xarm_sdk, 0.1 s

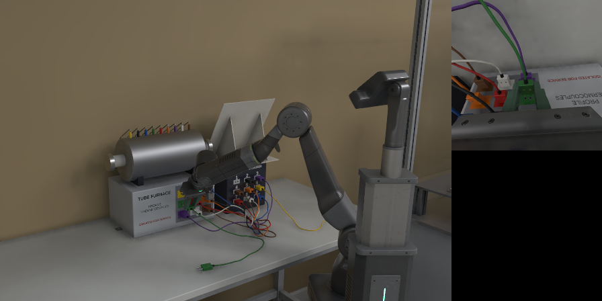R 361 552 102, 41 28 -87, -56 83 1, 24. Base. Camera -1397 473 781, 97 -3 -25, -3 -100 1
arm.set_servo_cartesian([360.5, 552.1, 102.4, 179.6, 29.7, -146.2])
arm.set_gripper_position(187)
base.move(0.0, 0.0, 0.0)

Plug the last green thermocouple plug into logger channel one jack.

arm.set_servo_cartesian([365.7, 555.3, 101.7, 179.7, 30.1, -146.2])
arm.set_gripper_position(0)
